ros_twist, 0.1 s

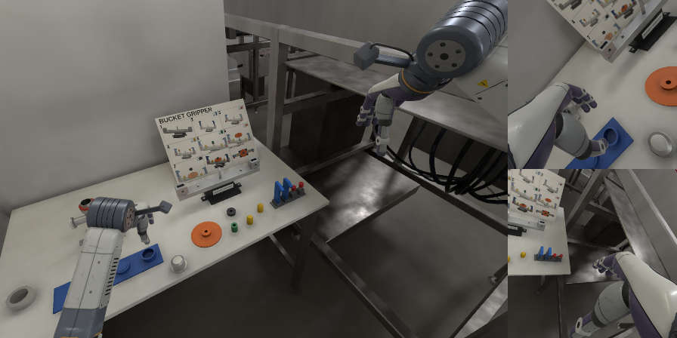R 581 -212 1289, 0 0 -100, 100 0 0, 96, tips 15 -12 123, 21 106 124, 4 106 125, -13 107 122, -28 104 102. L 555 344 959, 0 1 -100, -94 -33 -1, 54, tips 15 -14 124, 24 -82 126, 6 -83 125, -10 -40 66, -21 -39 60. Base. Camera 136 5 1539, 78 5 -62, 6 -100 0

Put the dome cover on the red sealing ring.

right_twist: {linear: {x: 0.000, y: 0.000, z: 0.000}, angular: {x: 0.00, y: 0.00, z: 0.00}}
right_gripper: {position: 0.096}
right_thumb: {thumb_x: 0.000, thumb_y: 0.000, thumb_z: 0.000}
right_index: {index_x: 0.000, index_y: 0.000, index_z: 0.000}
right_middle: {middle_x: 0.000, middle_y: 0.000, middle_z: 0.000}
right_ring: {ring_x: 0.000, ring_y: 0.000, ring_z: 0.000}
right_little: {little_x: 0.000, little_y: 0.000, little_z: 0.000}
left_twist: {linear: {x: -0.059, y: -0.178, z: -0.105}, angular: {x: -0.01, y: -0.02, z: 0.13}}
left_gripper: {position: 0.055}
left_thumb: {thumb_x: 0.000, thumb_y: 0.000, thumb_z: 0.000}
left_index: {index_x: 0.000, index_y: 0.000, index_z: 0.000}
left_middle: {middle_x: 0.000, middle_y: 0.000, middle_z: 0.000}
left_ring: {ring_x: 0.000, ring_y: 0.000, ring_z: 0.000}
left_little: {little_x: 0.000, little_y: 0.000, little_z: 0.000}
cmd_vel: {linear: {x: 0.000, y: 0.000}, angular: {z: 0.00}}
